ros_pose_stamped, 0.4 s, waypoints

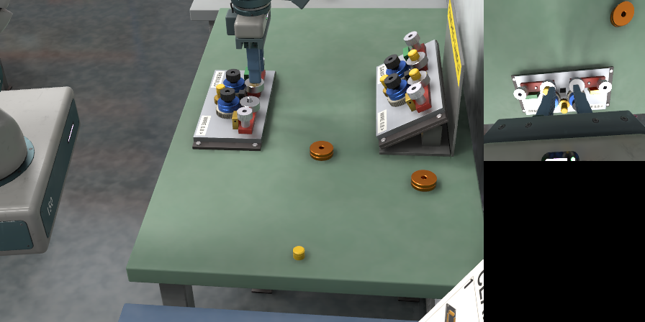R 501 219 88, 0 0 -100, -16 -99 0, 31. Base. Camera 502 -984 790, -3 80 -60, 100 -2 -7
pose: {position: {x: 0.5012, y: 0.2194, z: 0.0883}, orientation: {x: -0.997, y: 0.080, z: -0.002, w: 0.002}}
gripper: {position: 0.0311}
base: {forward: 0.0000, left: 0.0000, turn_left: 0.000}

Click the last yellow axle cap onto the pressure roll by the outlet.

pose: {position: {x: 0.5175, y: 0.0752, z: 0.0893}, orientation: {x: -0.997, y: 0.081, z: -0.001, w: 0.002}}
